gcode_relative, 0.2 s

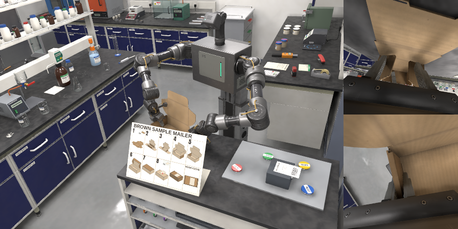R 471 -156 916, -35 -6 -94, 1 100 -6, 12. L 476 99 920, 0 -71 -71, 100 0 0, 66. Base. Camera 1415 1117 1995, -53 -65 -54, -73 68 -9

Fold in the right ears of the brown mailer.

T1 G91 G1 X0.0 Y0.0 Z0.0 A0.0 B0.0 C0.0 S9.0
T2 G91 G1 X2.3 Y-4.2 Z0.6
